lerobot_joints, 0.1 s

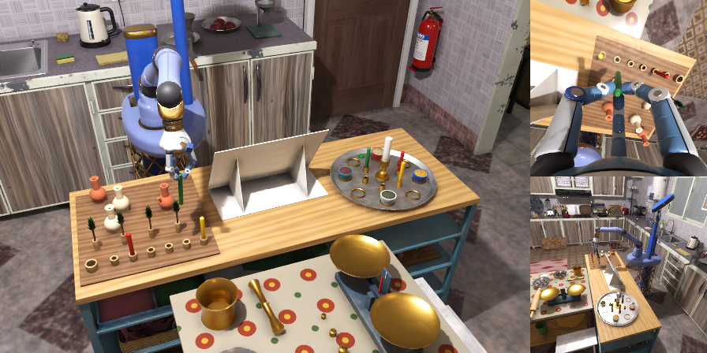R joints -11 47 -30 47 22 78 92, 698 -18 284, 20 -2 -98, -21 -98 -2, 9, tips 0 -14 146, 10 6 145, -10 6 145. Torso joints 592. Base. Camera 1941 -174 1176, -76 26 -59, 33 95 0
{"j1.pos": -10.8, "j2.pos": 47.4, "j3.pos": -29.8, "j4.pos": 46.7, "j5.pos": 22.2, "j6.pos": 78.5, "j7.pos": 92.0, "grip.pos": 6, "thumb_x.pos": 0.0, "thumb_y.pos": -14.0, "thumb_z.pos": 145.8, "index_x.pos": 10.2, "index_y.pos": 6.2, "index_z.pos": 144.6, "middle_x.pos": -10.2, "middle_y.pos": 6.0, "middle_z.pos": 144.9, "t1.pos": 591.7, "forward.pos": 0.0, "left.pos": 0.0, "turn_left.pos": 0.0}

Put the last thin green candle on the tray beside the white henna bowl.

{"j1.pos": -10.8, "j2.pos": 47.4, "j3.pos": -29.8, "j4.pos": 46.7, "j5.pos": 22.2, "j6.pos": 78.5, "j7.pos": 92.0, "grip.pos": 0, "thumb_x.pos": 0.0, "thumb_y.pos": -7.9, "thumb_z.pos": 143.2, "index_x.pos": 2.4, "index_y.pos": 1.3, "index_z.pos": 139.9, "middle_x.pos": -1.4, "middle_y.pos": 1.8, "middle_z.pos": 140.0, "t1.pos": 591.7, "forward.pos": 0.0, "left.pos": 37.0, "turn_left.pos": 0.0}
